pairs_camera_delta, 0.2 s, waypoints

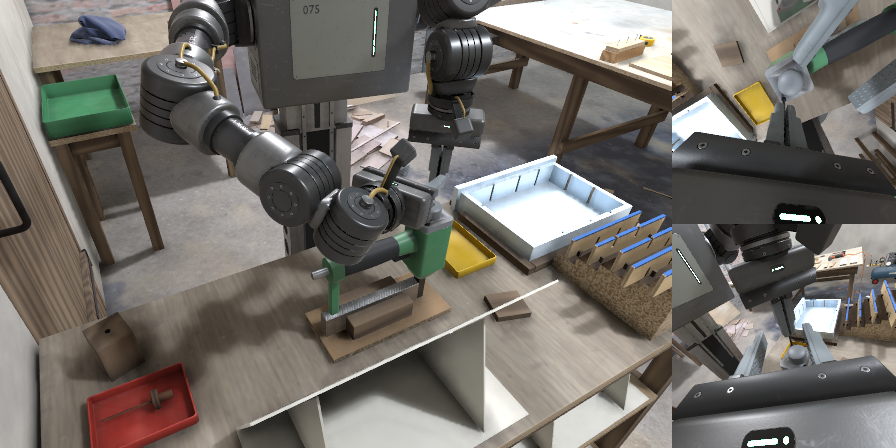R 132 -73 712, 55 -36 75, 83 35 -44, 51. L 173 -79 781, -1 79 61, -98 -14 17, 3. Base. Camera 687, 1 -79 -61

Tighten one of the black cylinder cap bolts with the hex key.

R: position x=+0 y=+0 z=+0 | L: position x=-1 y=+0 z=+1 rotation rx=-0.2 ry=+22.2 rz=+17.3 grip=-3 | base forward=+0 left=+0 turn_left=+0.0
